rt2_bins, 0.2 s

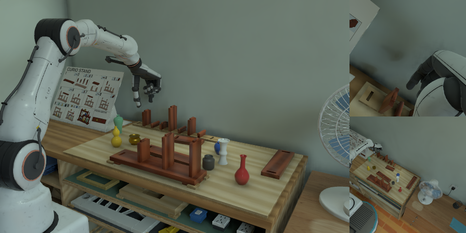R 809 174 143, 5 -1 -100, 100 -1 5, 43, tips 21 22 176, 21 110 178, 9 62 105, -14 57 94, -30 56 84. Base. Camera -319 -694 475, 82 51 -28, 53 -85 0

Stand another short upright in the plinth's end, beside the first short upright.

0 137 134 118 128 128 128 175 128 128 128 128 128 128 128 128 128 128 128 128 128 128 128 128 128 128
